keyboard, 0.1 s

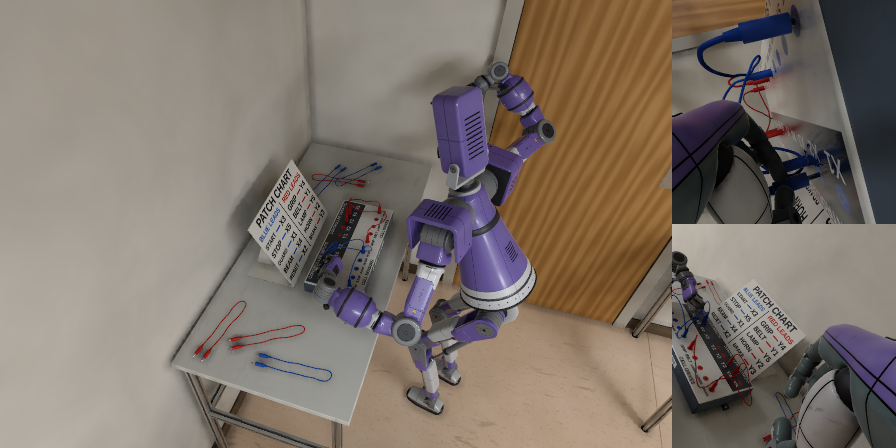R 459 1047 1654, -26 96 -8, -92 -27 -28, 10, tips 17 29 106, 18 65 108, 6 43 74, -10 40 66. L -59 1379 1194, -53 41 74, -81 0 -59, 0, tips 18 -35 106, 19 -56 108, 6 -45 63, -10 -42 56. Base. Camera 1466, 0 70 71, 100 1 0

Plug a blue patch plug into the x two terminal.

L> f1 x1
